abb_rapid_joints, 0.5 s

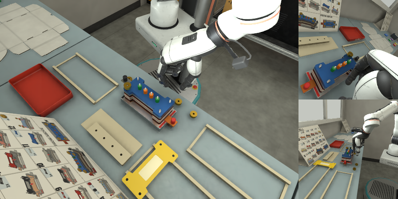R joints -72 25 85 -66 106 89, 354 480 111, 0 1 -100, 71 -70 -1, 19, tips 22 39 176, 22 95 178, 9 62 105, -14 57 93, -30 56 83. Torso joints 428. Base. Camera 632 753 561, -32 -48 -82, -85 53 2
MoveAbsJ [-71.6,25.3,85.3,-66.2,106.4,89.1], vmax, fine, tool0;
g_MoveTo 18.7;
Set_thumb [21.5,38.7,176.4];
Set_index [21.8,95.0,177.7];
Set_middle [9.2,62.4,104.5];
Set_ring [-13.8,57.2,92.5];
Set_little [-30.4,56.2,83.3];
Set_torso [427.9];
Set_base [0.0,0.0,0.0];

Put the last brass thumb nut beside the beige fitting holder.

MoveAbsJ [-60.5,6.4,105.4,-57.6,65.9,63.9], vmax, fine, tool0;
g_MoveTo 19.7;
Set_thumb [21.8,38.5,176.3];
Set_index [21.5,94.9,177.7];
Set_middle [9.1,61.9,104.7];
Set_ring [-13.8,57.2,94.1];
Set_little [-30.2,55.7,84.5];
Set_base [0.1,0.0,0.0];
